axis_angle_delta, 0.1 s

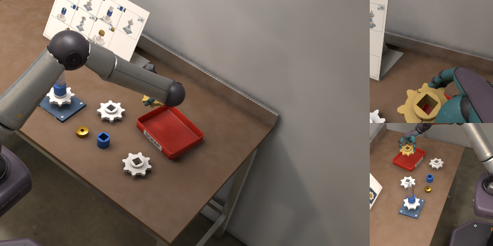R 632 -181 164, 1 52 -86, 100 -2 0, 75, tips 15 0 125, 23 89 125, 6 92 126, -10 43 56, -22 42 51. Camera -409 -765 1320, 63 28 -73, 54 -83 15

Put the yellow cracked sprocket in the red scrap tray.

position: 1.4 -3.9 -2.8; rotation: -0.05 -0.13 -0.99 3.0; gripper: 6.1; thumb: 0.0 1.4 0.1; index: 0.2 -0.6 0.1; middle: -0.1 -0.8 -0.1; ring: 0.0 0.0 0.0; little: 0.1 -0.1 0.1
